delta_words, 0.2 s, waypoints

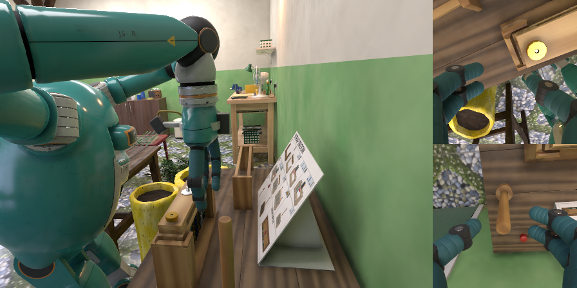R -30 195 389, 0 100 0, 16 0 99, 51, tips 0 -35 145, 12 34 146, -12 34 146. L -68 250 840, 0 100 0, -58 0 -82, 46, tips 0 32 145, 12 -31 146, -12 -31 146. Base. Camera 504, -2 28 96, 100 6 0

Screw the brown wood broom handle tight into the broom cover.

R right 9 down 4 near 3 ccw 9 open 1t500500500i500500500 L left 2 down 8 near 23 ccw 5 open 1t500500500i500499500m500500500 B500500500
